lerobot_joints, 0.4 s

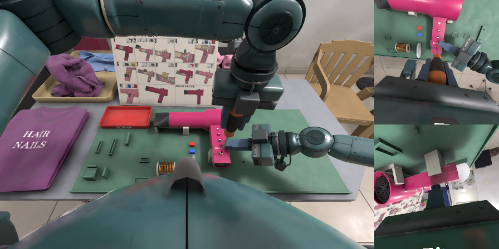R joints 60 74 -95 125 131 -17 -76, 354 -124 93, 24 86 -46, -96 27 0, 0. L joints 104 -2 -89 95 104 -89 -90, 330 -103 230, 0 0 -100, -12 -99 0, 29. Torso joints 408. Base. Head 0 52. Camera 104 0 509, 62 0 -78, 0 -100 0
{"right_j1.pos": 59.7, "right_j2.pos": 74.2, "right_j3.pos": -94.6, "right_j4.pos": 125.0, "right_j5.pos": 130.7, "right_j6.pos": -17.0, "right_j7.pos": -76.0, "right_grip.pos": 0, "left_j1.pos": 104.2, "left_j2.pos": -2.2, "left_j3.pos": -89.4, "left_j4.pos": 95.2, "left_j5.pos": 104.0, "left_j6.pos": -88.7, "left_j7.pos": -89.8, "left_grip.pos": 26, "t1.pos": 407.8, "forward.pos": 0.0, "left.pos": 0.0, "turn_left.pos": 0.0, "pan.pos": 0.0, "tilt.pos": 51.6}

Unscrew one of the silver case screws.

{"right_j1.pos": 60.1, "right_j2.pos": 74.1, "right_j3.pos": -95.1, "right_j4.pos": 124.8, "right_j5.pos": 130.1, "right_j6.pos": -17.2, "right_j7.pos": -75.2, "right_grip.pos": 0, "left_j1.pos": 108.7, "left_j2.pos": -2.8, "left_j3.pos": -93.6, "left_j4.pos": 94.8, "left_j5.pos": 108.1, "left_j6.pos": -84.3, "left_j7.pos": -35.8, "left_grip.pos": 0, "t1.pos": 406.5, "forward.pos": 0.0, "left.pos": 0.0, "turn_left.pos": 0.0, "pan.pos": 0.0, "tilt.pos": 51.6}
